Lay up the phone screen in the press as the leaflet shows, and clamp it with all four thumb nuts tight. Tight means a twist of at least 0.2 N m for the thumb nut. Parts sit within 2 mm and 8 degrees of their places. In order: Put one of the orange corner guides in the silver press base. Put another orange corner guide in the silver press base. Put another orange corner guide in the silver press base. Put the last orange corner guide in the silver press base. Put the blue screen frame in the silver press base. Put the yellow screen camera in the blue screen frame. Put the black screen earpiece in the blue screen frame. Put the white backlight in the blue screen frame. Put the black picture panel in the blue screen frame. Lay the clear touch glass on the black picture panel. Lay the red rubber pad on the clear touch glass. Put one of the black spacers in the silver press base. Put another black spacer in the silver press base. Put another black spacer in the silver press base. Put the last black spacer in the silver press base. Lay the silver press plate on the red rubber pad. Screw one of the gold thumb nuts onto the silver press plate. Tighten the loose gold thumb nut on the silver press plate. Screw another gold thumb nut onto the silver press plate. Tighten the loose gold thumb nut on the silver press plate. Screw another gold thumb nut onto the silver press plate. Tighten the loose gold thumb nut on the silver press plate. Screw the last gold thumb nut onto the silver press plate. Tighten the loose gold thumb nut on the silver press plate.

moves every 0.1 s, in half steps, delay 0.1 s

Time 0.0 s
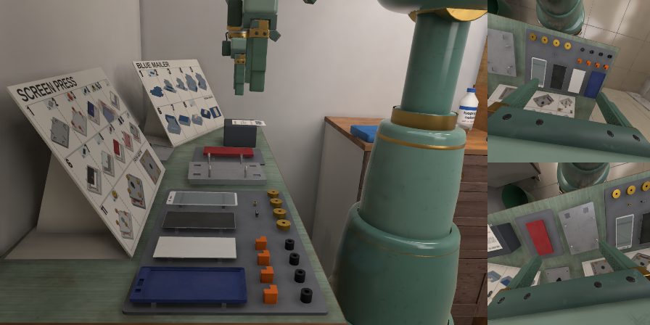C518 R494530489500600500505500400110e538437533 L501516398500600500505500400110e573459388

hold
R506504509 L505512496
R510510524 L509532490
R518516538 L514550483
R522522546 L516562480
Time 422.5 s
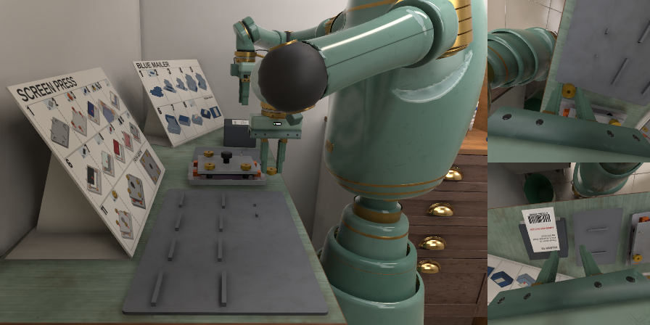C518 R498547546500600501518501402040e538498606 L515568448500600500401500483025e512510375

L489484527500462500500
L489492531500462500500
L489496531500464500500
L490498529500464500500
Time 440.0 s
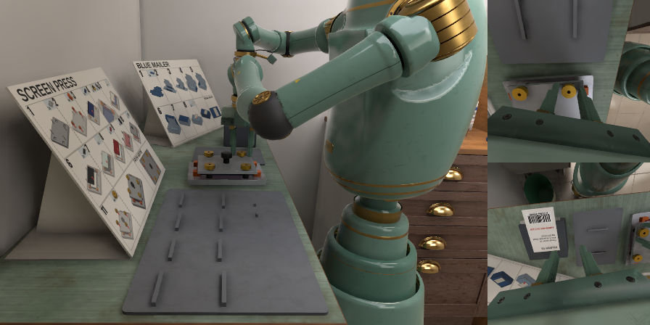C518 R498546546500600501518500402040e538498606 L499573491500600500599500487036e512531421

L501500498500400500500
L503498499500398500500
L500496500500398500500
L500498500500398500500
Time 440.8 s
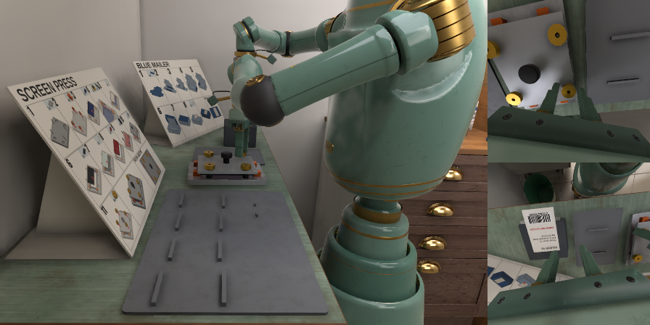C518 R498547546500600501518501402040e538498606 L498573491500600500519500598036e507524419

L501498498500398500500e491482499
L503498499500398500500e491482499
L502498501500398500500e492480502
L502500501500398500500e492482502
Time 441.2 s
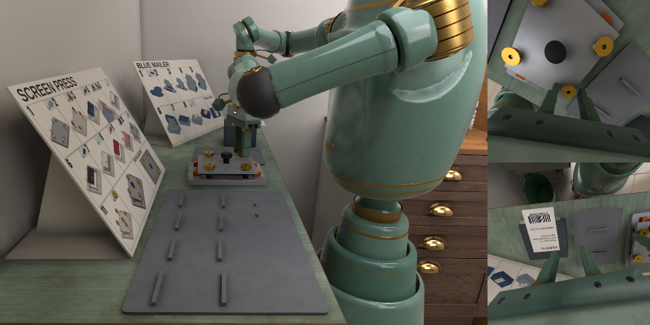C518 R498546546500600501518501402040e538498606 L498573491500600501445499584036e505520419

L503500499500398500500e493480500
L503500499501400498500e493480500
L501498498500400500500e493480500
L501498498500398500500e493482500
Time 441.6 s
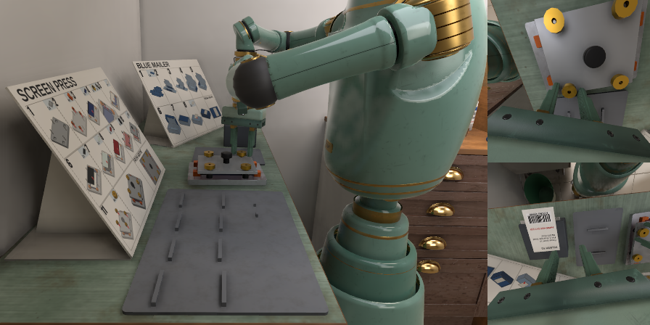C518 R498546546500600501518500402040e538498606 L499573491500600500402499521036e504516419

L498498499500398500500e493480500
L498498499501398498500e493480500
L500498500500400500500e494480501
L501498498500398500500
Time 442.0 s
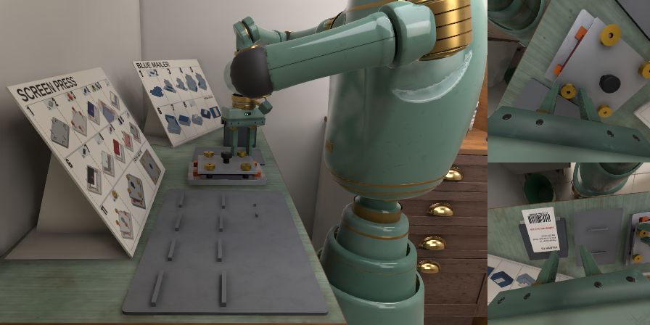C518 R498546546500600501518500402040e538498606 L498573491500600500415500447036e502512419

L502498501500398500500
L502498501501398498500
L502498501500398500500
L501500498500400500500
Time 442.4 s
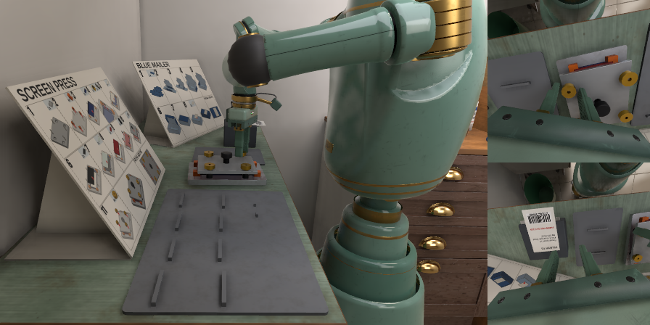C518 R498546546500600501518500402040e538498606 L499573491500600500476500403036e501507419

L501500498500416500500e497490501
L500500500500436500500
L502500501500464500500
hold
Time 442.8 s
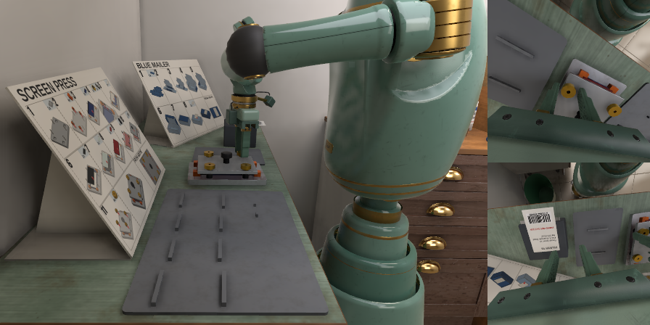C518 R498547546500600501518501402040e538498606 L499573491500600499539499408036e500503420

hold
L500498500500500500497
hold
hold
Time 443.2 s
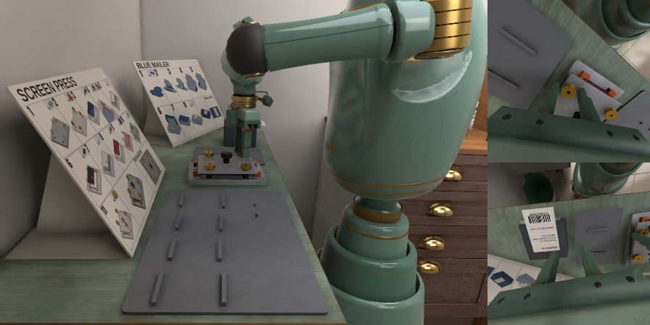C518 R498546546500600501518501402040e538498606 L499573491500600499544499410036e500503420

L503500499502502501497
hold
L500498500500500500497
hold
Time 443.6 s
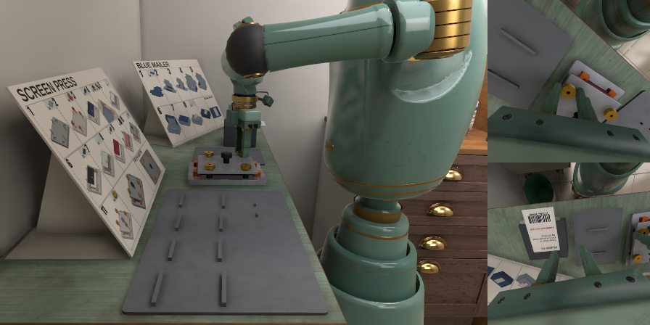C518 R498546546500600501518500402040e538498606 L499573491500600500543500410030e500503420

L500498500500500500497
hold
L501500498500500500497
hold
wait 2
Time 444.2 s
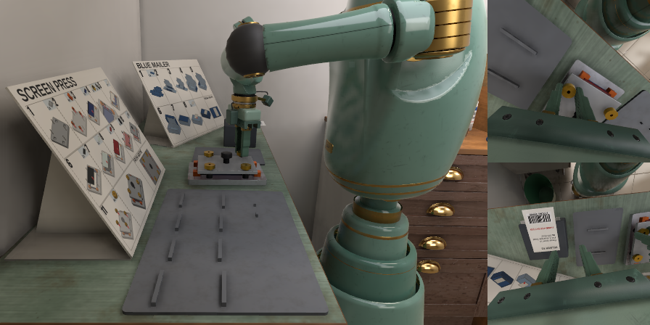C518 R498546546500600501518500402040e538498606 L499573491500600500544500410025e500503420

hold
L500500500500524500500
L502500501500550500500
L500500500500574500500
L501500498500594500500
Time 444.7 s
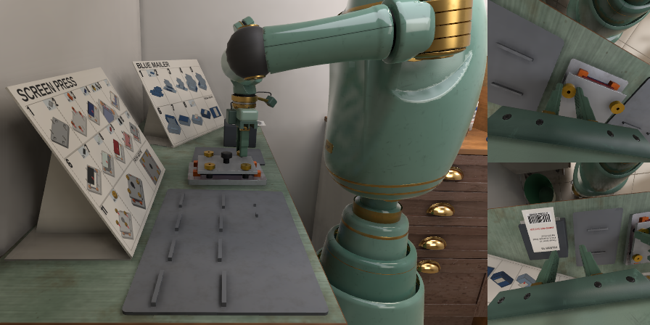C518 R498546546500600501518501402040e538498606 L499573491500600500520500402025e500504420

L501500498500602500500
L501500498500604500500e507528497
L501500498500604500500
L501500498500602500500
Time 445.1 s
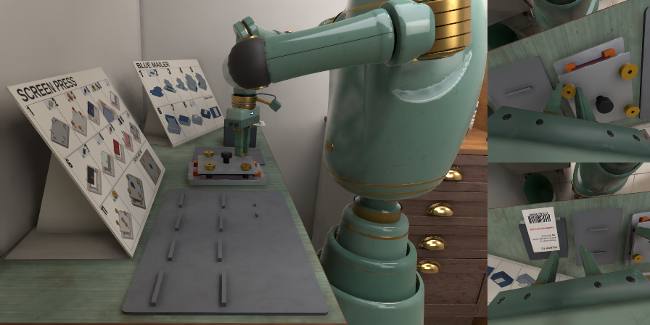C518 R498546546500600501518500402040e538498606 L499573491500600500446500416025e501508419

L501500498500602500500
L501500498500602500500
L503500499500604500500e508524498
L503500499500604500500e509526501
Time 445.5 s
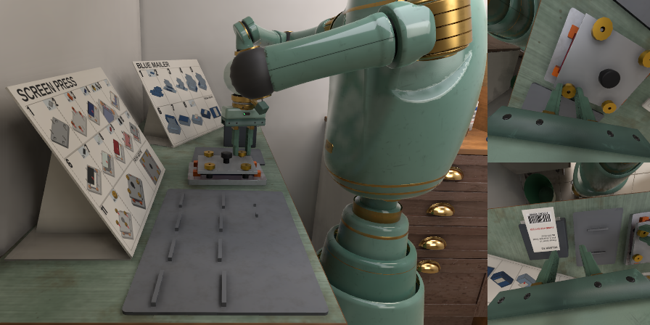C518 R498546546500600501518500402040e538498606 L499573491500600500402500478025e502512418

L501500498500602500500e507522500
L501500498500602500500e507520500
L501500498500604500500e509518501
L502500501500602500500e508518503
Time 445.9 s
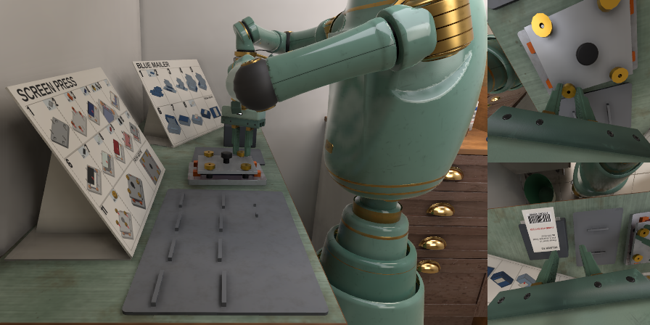C518 R498546546500600501518500402040e538498606 L498573491500600500415500553025e504518418

L502500501500602500500e508520503
L503500499500604500500e508520503
L501500498500604500500e511518502
L501500498500602500500e511518502
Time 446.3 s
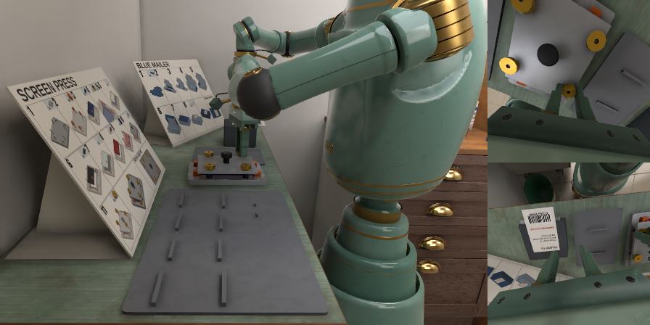C518 R498547546500600501518500402040e538498606 L498573491500600500477500597025e506522419

L501500498500602500500e509518501
L501500498500602500500e509518501
L501500498500602500500e511518502
L501500498500602500500e511518502
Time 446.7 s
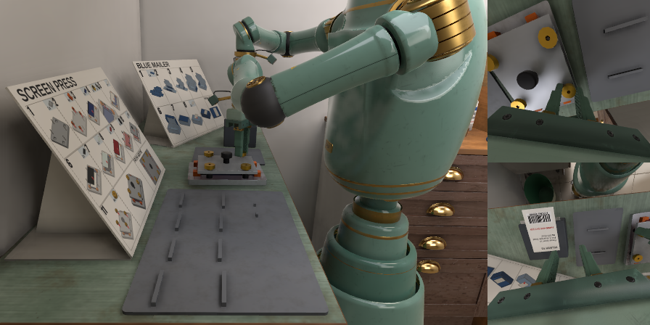C518 R498547546500600501518500402040e538498606 L498573491500600500552500586025e508525419

L501500498500602500500e511518502
L501500498500604500500e511518502
L501500498500604500500e511518505
L501500498500600500500e511518505
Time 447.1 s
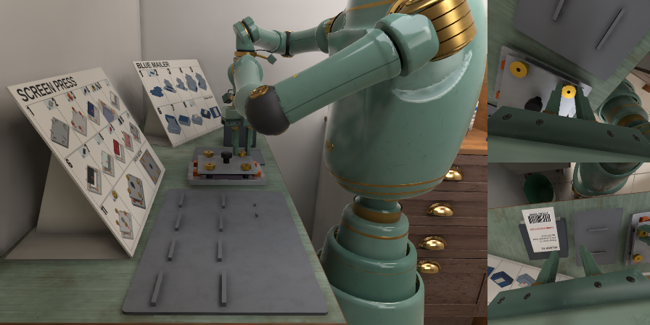C518 R498547546500600501518500402040e538498606 L498573491500600500597500524025e510529420

L501500498500582500500
L501500498500562500500
L500500500500534500500
hold
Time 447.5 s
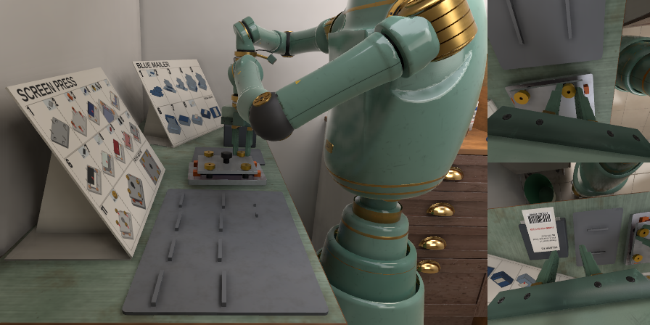C518 R498546546500600501518500402040e538498606 L498573491500600500595500469025e512532421

L501500498500502500500
hold
hold
L500500500500498500511
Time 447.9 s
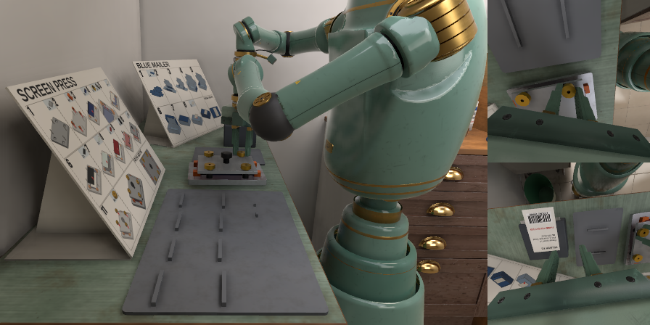C518 R498547546500600501518500402040e538498606 L499573491500600500594500467025e512532421

hold
hold
hold
L501498498
L501500498
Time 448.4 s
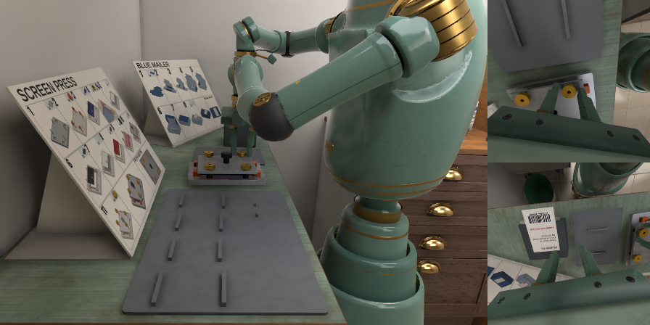C518 R498546546500600501518500402040e538498606 L498573491500600500595500468036e512532421

L501500498500496500500
L501500498500476500500
L500498500500450500500
L500498500500424500500e494490498
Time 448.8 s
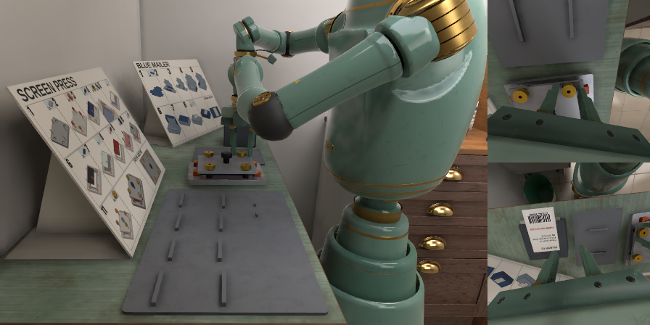C518 R498546546500600501518500402040e538498606 L498573491500600500598500480036e512532421

L502498501500406500500e493490496
L502500501500398500500
L501500498500398500500
L501498498500398500500
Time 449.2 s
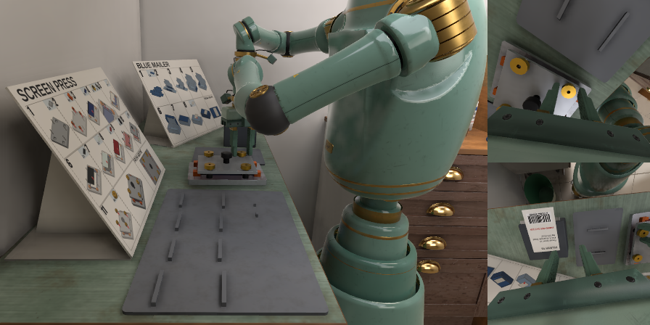C518 R498546546500600501518500402040e538498606 L498573491501600500587500549036e510529420

L502498501500398500500e492486497
L500500500500398500500
L500500500500398500500
L501498498500398500500
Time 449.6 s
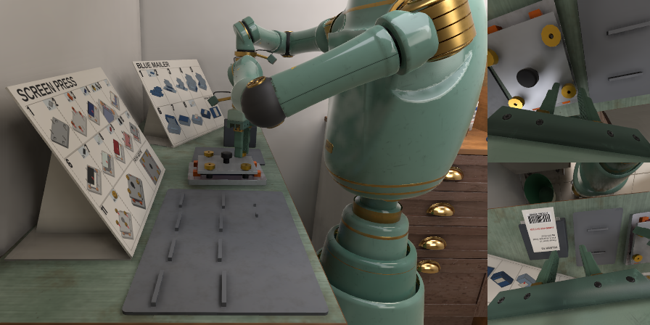C518 R498546546500600501518500402040e538498606 L498573491501600500528500596036e508525419

L501498498500398500500e492484497
L500498500500398500500e494486498
L502500501500400500500e493484500
L502500501500400500500e491482499
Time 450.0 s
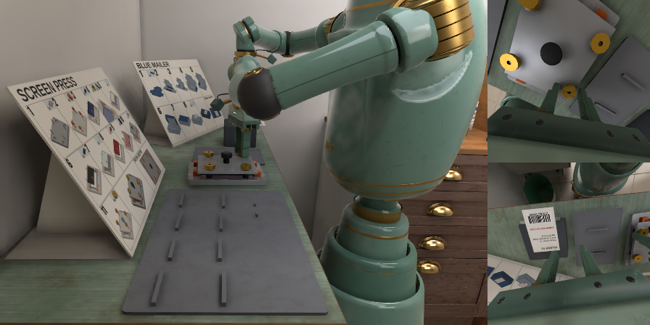C518 R498546546500600501518500402040e538498606 L498573491500600500453500588036e506522419

L501498498500398500500e491482499
L501498498500398500500e493482500
L502498501500398500500e493480500
L500498500500398500500e492480502
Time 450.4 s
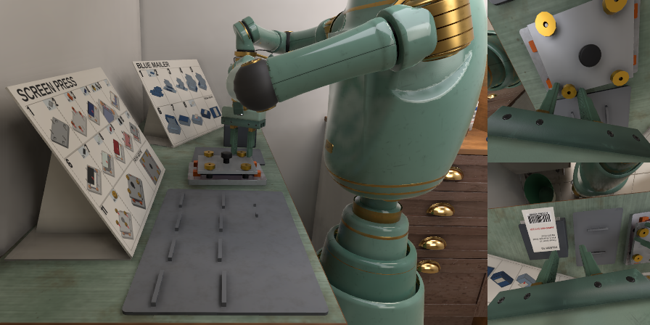C518 R498546546500600501518501402040e538498606 L499573491499600500405499531036e504518418

L498500499500398500500e493482500
L500500500501398498500
L502498501501398498500
L500498500500398500500
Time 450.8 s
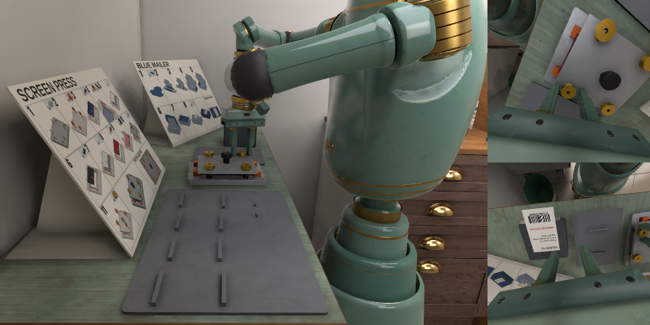C518 R498546546500600501518501402040e538498606 L498573491500600500411500455036e503513418

L500498500500398500500
L501498498500400500500e496484502
L501498498500398500500
L501500498500398500500
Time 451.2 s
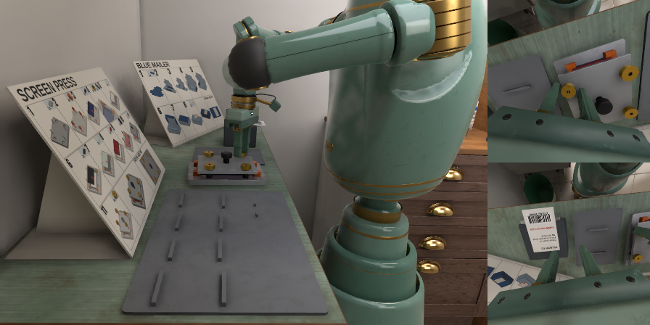C518 R498546546500600501518501402040e538498606 L498573491500600500467500406036e501509419

L502500501501402498500
L500500500500416500500
L500500500500434500500
L501498498500464500500
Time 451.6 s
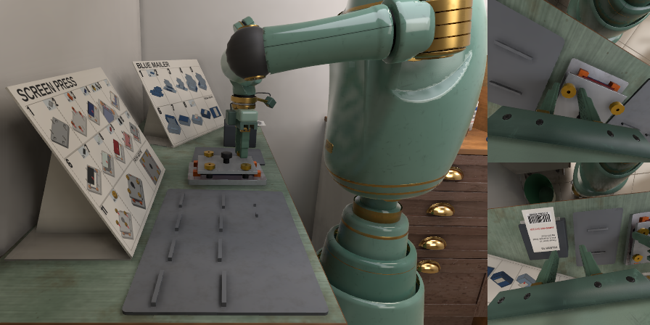C518 R498546546500600501518500402040e538498606 L498573491500600499534499406036e500504420

L503498499500488500500
hold
L500500500500502500497
hold
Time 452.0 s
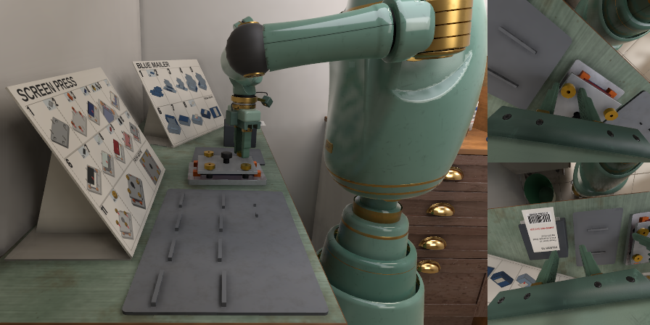C518 R498546546500600501518500402040e538498606 L498573491500600499544499410035e500503420

L500498500500500500497
hold
L502500501500500500497
hold
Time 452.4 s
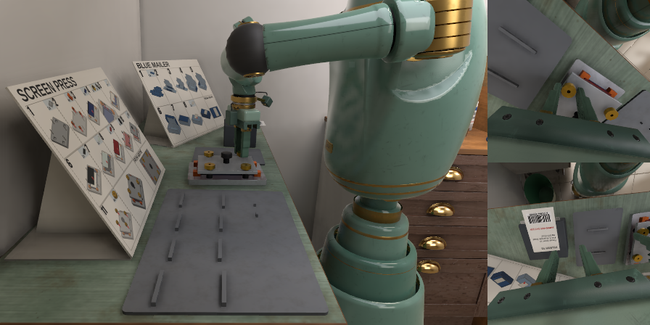C518 R498546546500600501518500402040e538498606 L498573491500600499544499410027e500503420

L501500498500500500497
L501498498
L501498498500500500497
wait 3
L501498498500524500500
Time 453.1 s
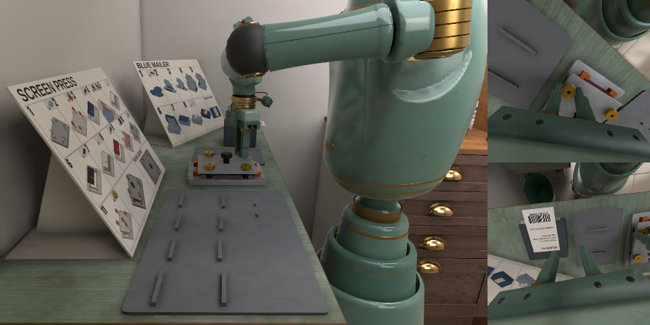C518 R498546546500600501518500402040e538498606 L498573491500600499544499410025e500503420

L501500498500552500500e503518495
L501500498500576500500e504524493
L501500498500594500500
L501498498500600500500
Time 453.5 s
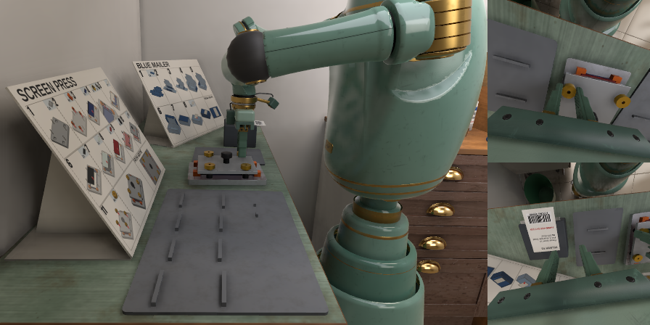C518 R498547546500600501518500402040e538498606 L498573491500600500502500400025e501506420

L501498498500602500500
L501498498500604500500
L499496497500602500500
L499496497500602500500e508524496
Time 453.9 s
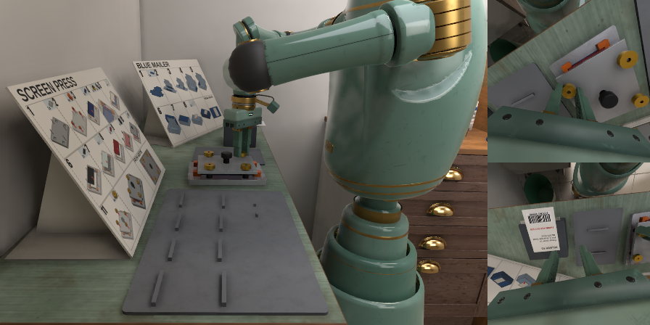C518 R498546546500600501518500402040e538498606 L498573491500600500431500428025e502510419

L499496497500604500500
L499496497500602500500
L499496497500602500500
L499496497500604500500
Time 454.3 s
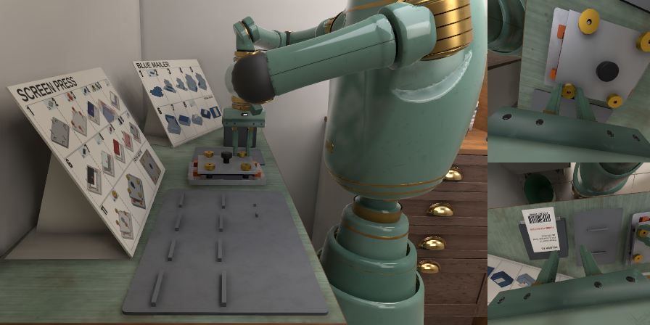C518 R498546546500600500518500402040e538498606 L499573491500600500400500497025e503514419

L499496497500602500500e507522500
L499496497500602500500
L498496499502602501500
L498496499502602501500
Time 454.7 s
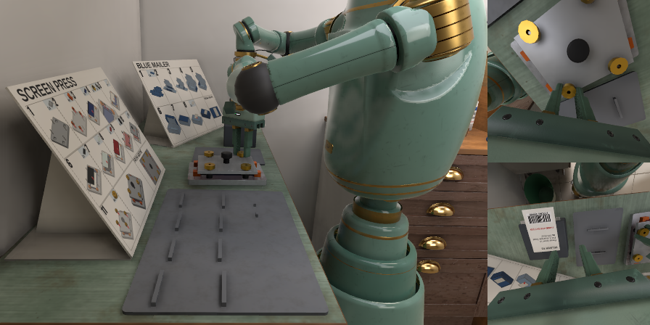C518 R498547546500600501518500402040e538498606 L499573491501600500427500568025e505519419

L500496500499602502500
L501496498499604502500e511518502
L501496498502604501500
L499496497502602501500
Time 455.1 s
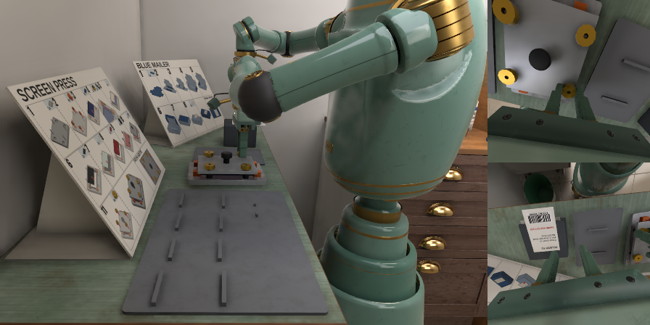C518 R498546546500600501518500402040e538498606 L499573491501600500496500600025e507523419

L499496497500602500500
L498496499500602500500e509518504
L498496499500602500500e511520505
L498496499502602501500
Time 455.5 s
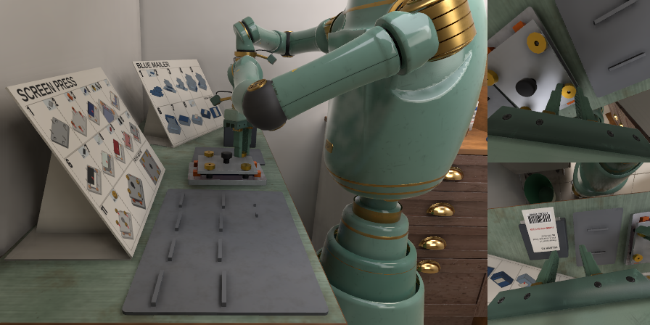C518 R498547546500600501518500402040e538498606 L499573491501600500567499574025e509527419

L497496501502602501500
L497496501500602500500
L497496501500600500500e510516507
L499496502502584501500e511518505
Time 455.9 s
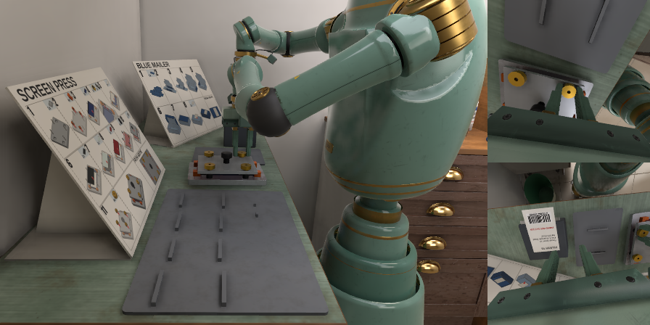C518 R498546546500600501518500402040e538498606 L499573491501600499600499506025e511530420

L499496502502562501500e508510506
L499496502502534501500
hold
hold
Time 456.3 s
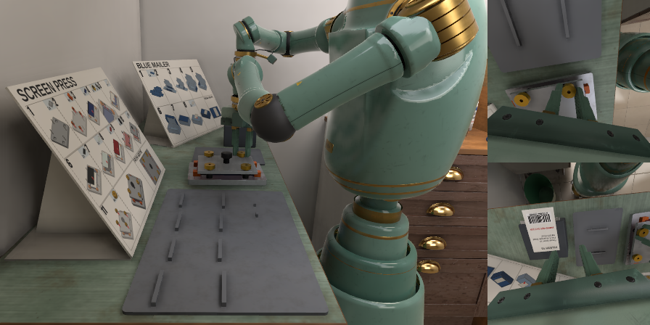C518 R498546546500600501518501402040e538498606 L499573491501600500594499467025e513533421

hold
L499496502500498500511
hold
hold
hold
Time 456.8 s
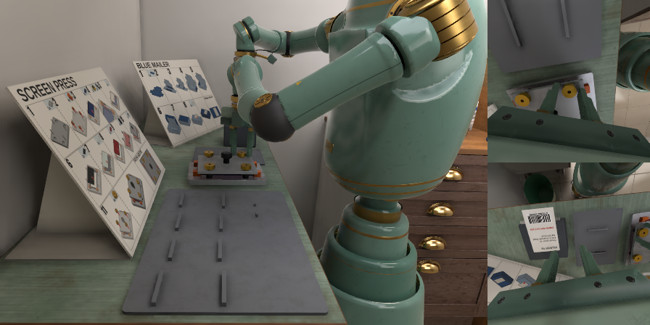C518 R498546546500600501518500402040e538498606 L498573491501600500594499467036e513533421

hold
hold
L501500498500486500500
L503500499500462500500
L502500501499436502500
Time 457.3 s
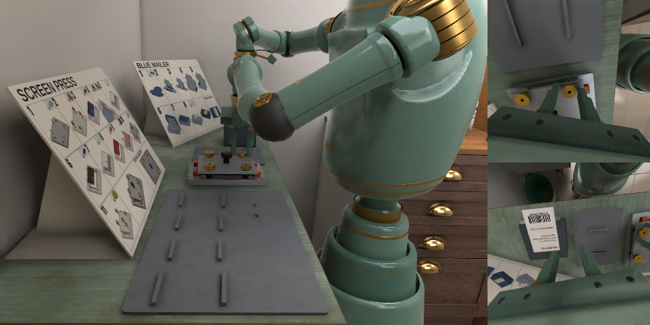C518 R498547546500600501518500402040e538498606 L498573491501600500596499471036e512532421

L502500501500414500500
L500498500500402500500e492488494
L501498498500398500500e492488494
L503498499500398500500e489486495
